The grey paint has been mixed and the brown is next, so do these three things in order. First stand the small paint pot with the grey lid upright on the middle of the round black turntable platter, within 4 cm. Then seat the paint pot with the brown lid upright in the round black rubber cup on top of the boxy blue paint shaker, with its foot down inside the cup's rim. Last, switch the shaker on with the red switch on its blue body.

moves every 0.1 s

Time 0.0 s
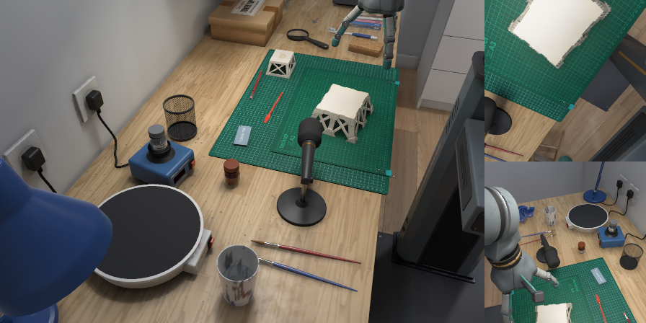C543 R574611469500600500595500470142t500418647i571541647m429541647e622508421

R500499499t500501500i499500500m501500500
R494500497500495500500t500512500i490494500m510494500
R484500494501488501500
R470502488502477502500t500511499i491495499m509495499
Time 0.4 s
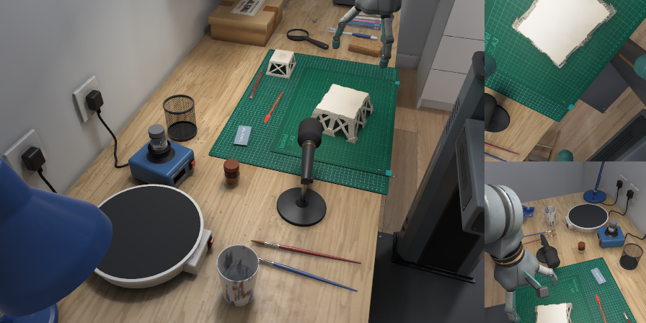C543 R571611469500600500597500478126t500429647i561535647m439535647e621509421

R457503484503466503500t500507499i491495499m509495499
R448504480504459504500t500506500i490495500m510495500
R443504479504455504500t500505500i490494500m510494500
R442504478505454504500t500506500i489494500m511494500
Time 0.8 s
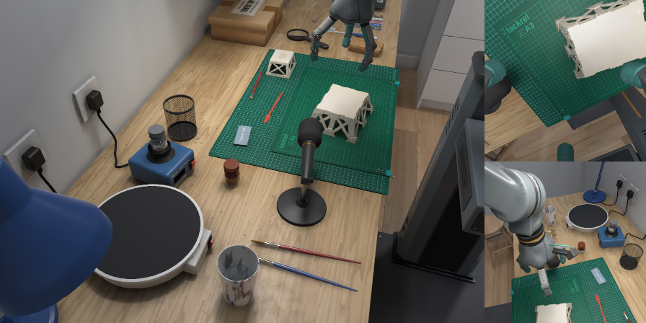C543 R554613462495600503597504525104t500437647i551529647m449529647e614511420

R442504478505454504500t500507500i490494500m510494500
R442504479506454504500t500508500i490494500m510494500
R442504479506454504500t500508500i491495500m509495500
R442504479507454503500t500508500i496497500m504497500
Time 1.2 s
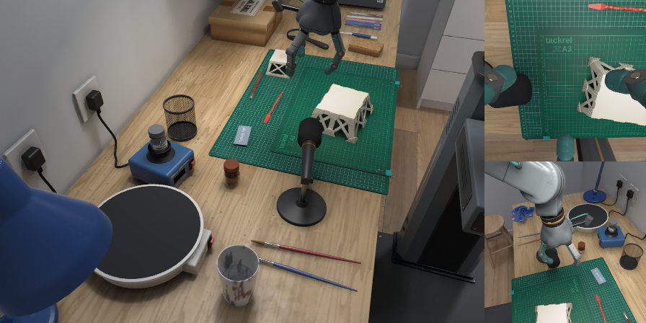C543 R536614456490599505574504568083t500445647i541524647m459524647e604515419

R442504478507454503500t500509500i497498500m503498500
R442504478508455503500t500510500
R442504479508455503500t500503500i494496499m506496499
R442504479509455503500t500510498i484491496m516491496
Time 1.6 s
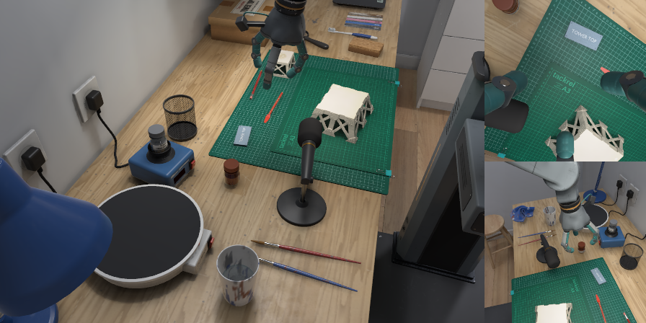C543 R514616447483598507521497598069t500455647i536520646m464520646e593520417

R443504479509455503500t500504500i496498500m504498500
R443504479510455503500t500501500i504503501m496503501
R443504479511455503500
R442504479512455503500
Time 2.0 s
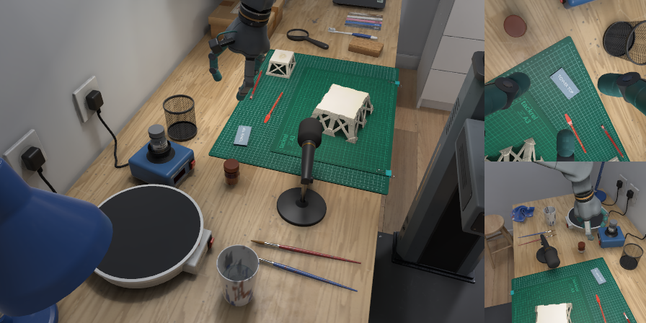C543 R494618440476597508468485594067t500457646i536521647m464521647e581529415

R442504479512455502500
R443504479512455502500
R443504479513455502500
R444506480514456503500
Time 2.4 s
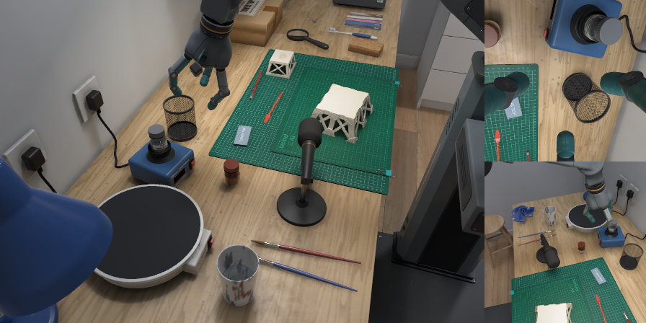C543 R476619433471596507430474567069t500457646i537522647m463522647e569541413

R445510481514457503500
R454515486512462503500
R468518491510470502500
R483515497507481502500
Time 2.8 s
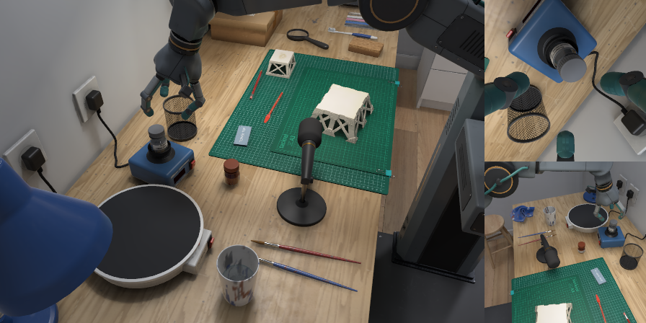C543 R459625428465594506409465521069t500457646i537522647m463522647e558557411

R493508499
R498502500501497501500
hold
hold
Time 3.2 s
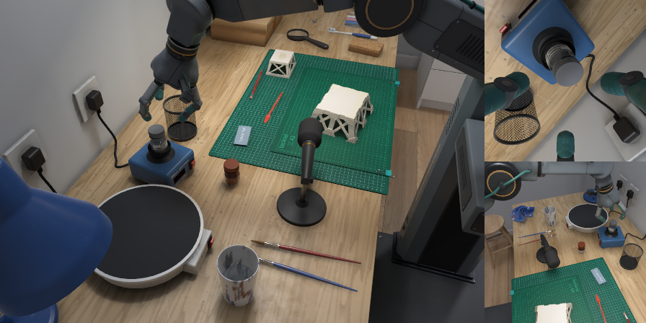C543 R457626428464593506408464515069t500457646i537522647m463522647e557560411

R501500499t500501500i499499500m501499500
R499505498t500504500i496497500m504497500
R496512497500499500500
R493521496t500504500i496497500m504497500
R491526496t500504500i496498500m504498500
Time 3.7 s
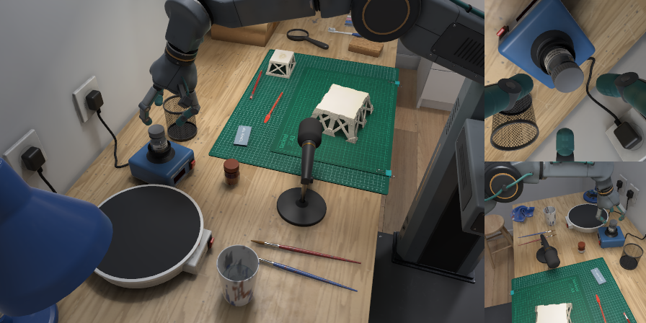C543 R456630427464593506408464515061t500460646i533519647m467519647e556563411

R491525497t500504500i496498500m504498500
R492521499t500504500i495498500m504498500
R494516500t500504500i496498500m504498500
R496512500t500504500i496498500m504498500
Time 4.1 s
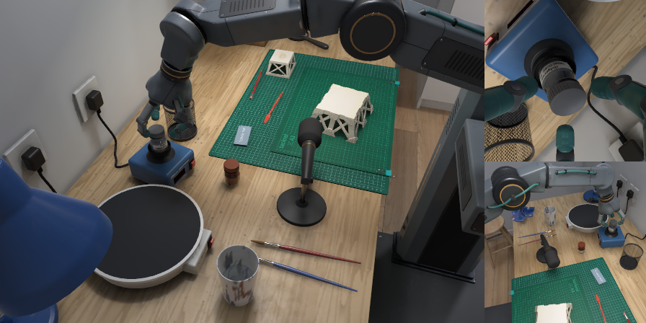C543 R453638427464593506408464515051t500465646i529517647m471517647e553571411

R498507500t500504500i496497500m504498500
Rt500504500i496497500m504497500
Rt500504500i496497500m504497500
Rt500504500i496498500m504497500
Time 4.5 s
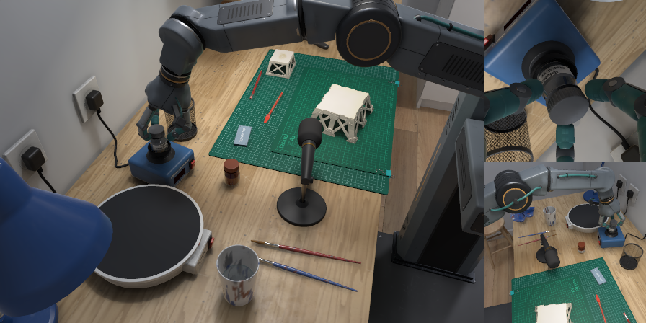C543 R452640427464593506408464515041t500470646i524514647m476514647e552573411

Rt500504500i496498500m504498500
Rt500504500i495498500m504498500
Rt500504500i499500500m501500500
Rt500504501
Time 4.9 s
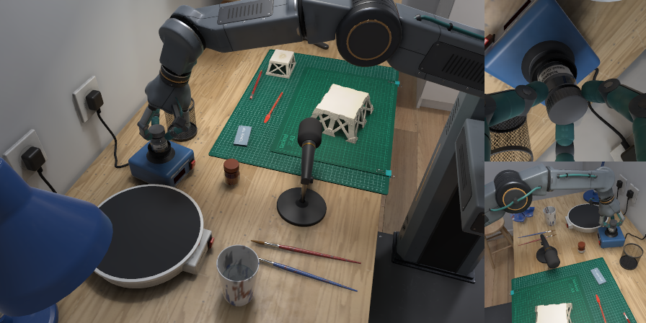C543 R452640427464593506408464515034t500474646i522512647m478512647e552573411

Rt500504500
Rt500505500i500500499
Rt500501499i498499499m502499499
R501498499t500503499i493496498m506496498
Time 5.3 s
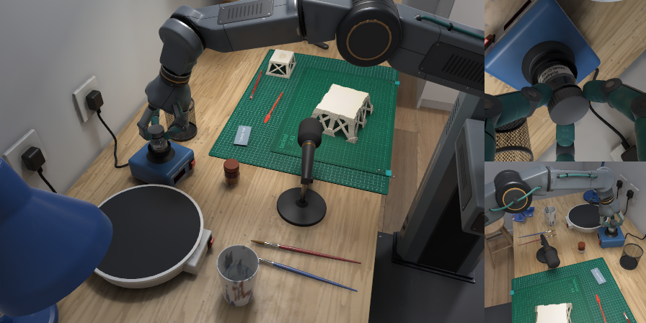C543 R452640427464593506408464515033t500478647i523513647m478513647e552573411

Rt500506497i489494496m510494496
R501497499t500509497i487493495m513493495
Rt500509496m512494495
Ri489494495
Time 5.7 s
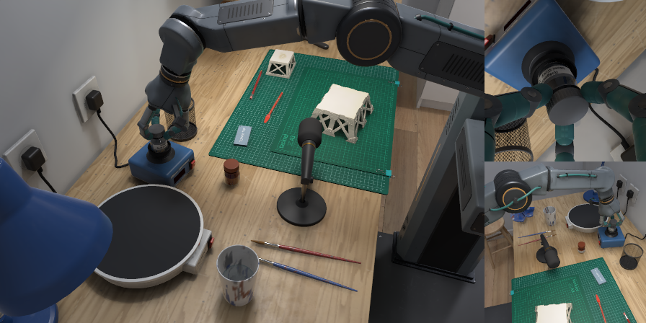C543 R452640427464593506408464515030t500479646i521512646m479511646e552573411

hold
hold
R501491498500498500500
R501483494500497500500
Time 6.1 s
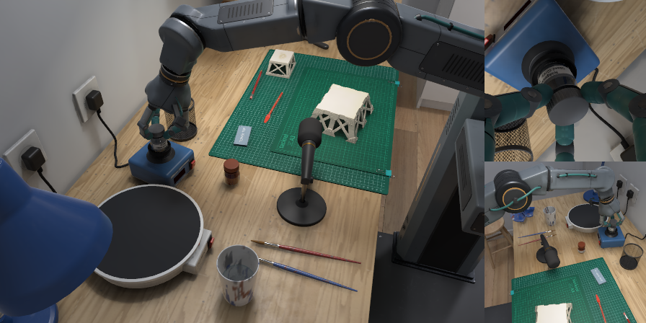C543 R452640427464593506408464514030t500479646i521512646m479511646e552572411

R500478480500495500500
R500481463500493499500
R499488448500491499500
R499494440500491499500
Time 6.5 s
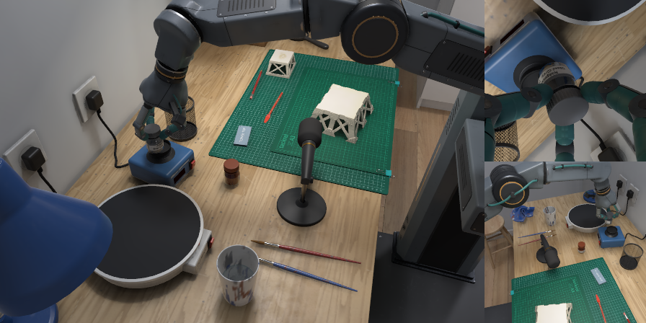C543 R452634416465593503407464507030t500479646i521512646m479511646e553569406

R499498437500490499500
R499500436500490499500
R499503436500490499500
R498508438500491500500
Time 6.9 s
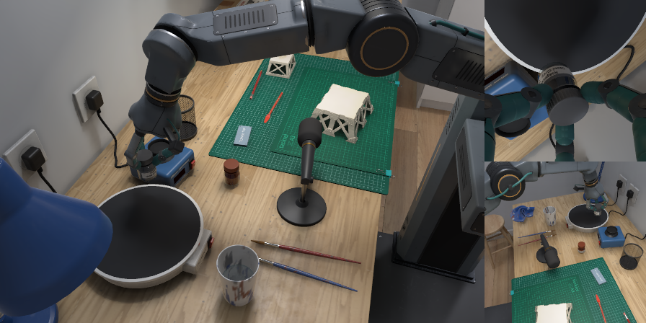C543 R452634397465594500406465498030t500479646i521512646m479511646e552569396

R499518444500493500500
R499527453499495500500
R500530469
R500528482
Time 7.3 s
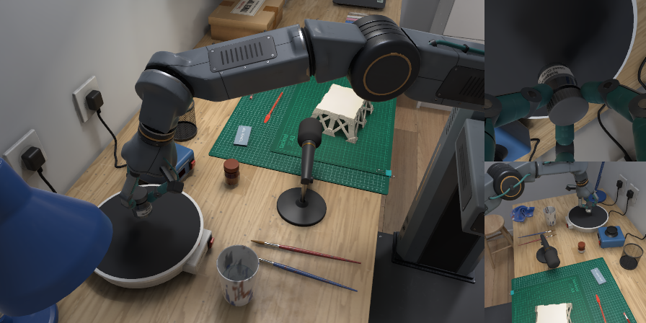C543 R451641379466594497406466490030t500479646i521512646m479511646e551575387

R500521492
R501515496
R501508499
R501503500
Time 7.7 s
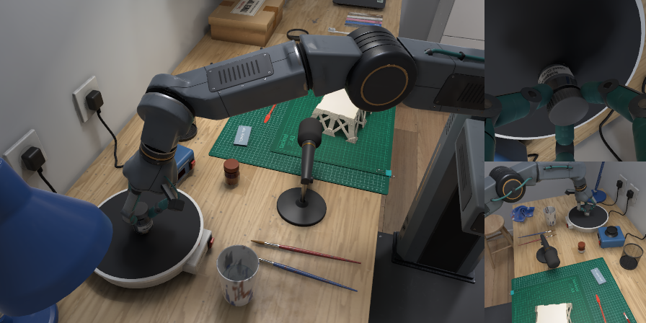C543 R451648375466594496407466490030t500479646i521512646m479511646e550578386

hold
hold
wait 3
R501500500t500504499i494497498m506497498
Rt500499500i499500500m501500500
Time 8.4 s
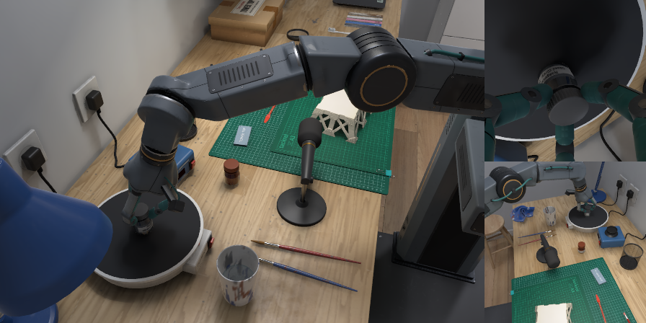C543 R451649376466594496407466490030t500479646i521512647m479512647e550578386

Rt500498500i502501500m498501500
R501500500t500496500i503502500m496502500
Rt500489500i509505500m491505500
Rt500480500i517510500m484509500
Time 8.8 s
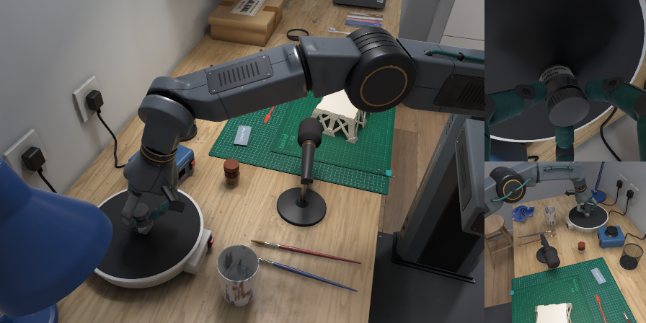C543 R451649376466594496407466490039t500474646i525514647m475514647e550578386

R502497500t500483500i513508500m487508500
R503494500t500490500
R506485500
R509476501500502500500
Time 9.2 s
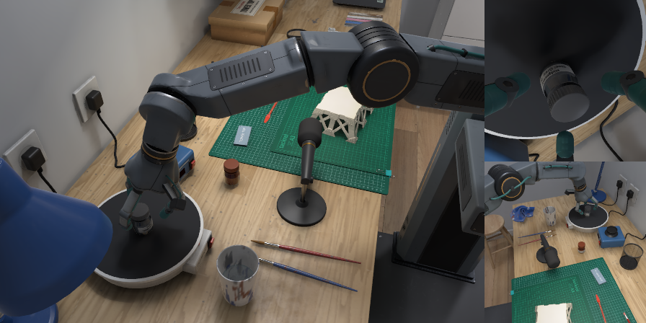C543 R452647376466594496407466490070t500457647i538522647m462521647e551576386

R518465506499503500500
R528461513499505500500
R539469525499506501500i499500500
R547484535500506500500
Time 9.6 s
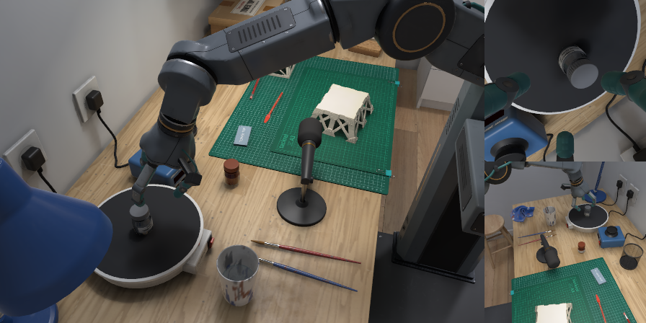C543 R462636381465594497407465496070t500457647i538522647m462522647e557557389

R551497542500507500500
R552503545500507500500
R552505545500507500500
R552505546501507499500
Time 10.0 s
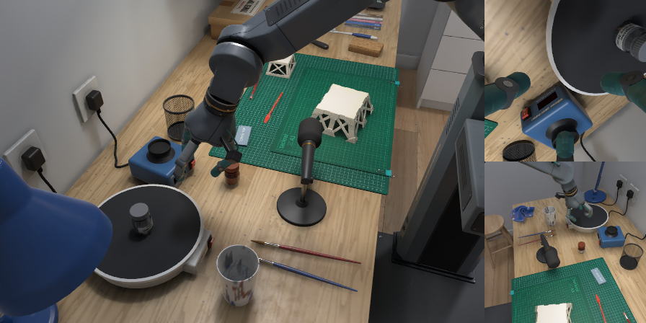C543 R479637397464593500407464503070t500457647i537522647m462522647e568540396

R551505546501507499500
R550506545501507499500
R547509544501506500500
R542513540501506500500
